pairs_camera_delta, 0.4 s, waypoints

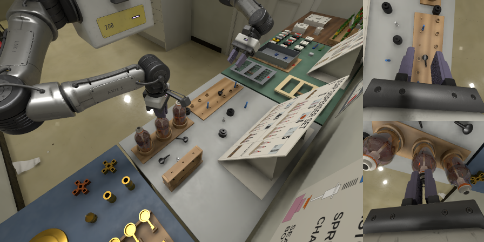R -73 -32 601, 3 63 78, -28 75 -59, 9. L 229 -255 710, -52 81 28, -64 -59 50, 32. Base. Camera 608, -3 -63 -78

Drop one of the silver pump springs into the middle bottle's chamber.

R: position x=+0 y=+0 z=+0 rotation rx=+0.0 ry=+0.1 rz=+0.0 grip=+15 | L: position x=+0 y=+0 z=+0 | base forward=+0 left=+0 turn_left=+0.0
